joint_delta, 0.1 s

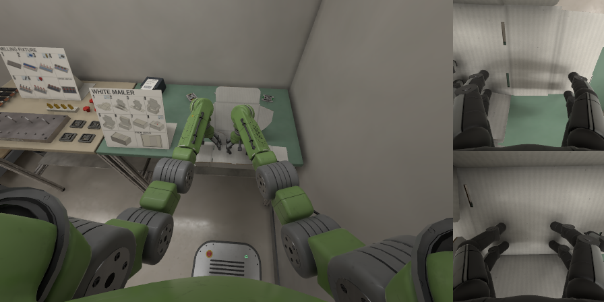R joints -18 25 41 25 35 -109 -37, 598 -25 877, 1 0 -100, -1 100 0, 73, tips 18 -45 147, 18 44 146, -18 45 146, -18 -44 146. L joints -6 21 42 32 37 -117 -45, 611 149 889, 0 3 -100, 0 100 3, 126, tips 19 74 147, 18 -74 146, -18 -75 146, -18 74 146. Torso joints 766. Base. Head 4 56. Camera 101 5 1601, 56 4 -83, 7 -100 0

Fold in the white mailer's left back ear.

R500507481496490516495507t500500500i500507501m500498500r500500502 L512484512508506494495500t500500499i500500501m500499499r500500500 T499 B500500500 E500500
